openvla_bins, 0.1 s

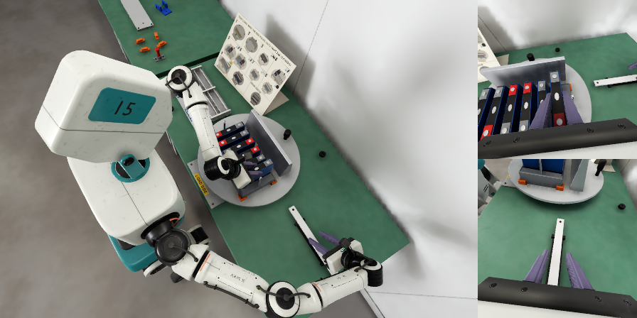R 305 308 1011, -33 -11 94, 87 -43 26, 44. L 67 42 1003, 52 5 85, 49 80 -35, 27. Base. Camera 1096, 6 -43 -90

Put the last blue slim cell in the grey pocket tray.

128 128 128 128 128 128 87 127 130 133 128 128 128 0 128 128 128
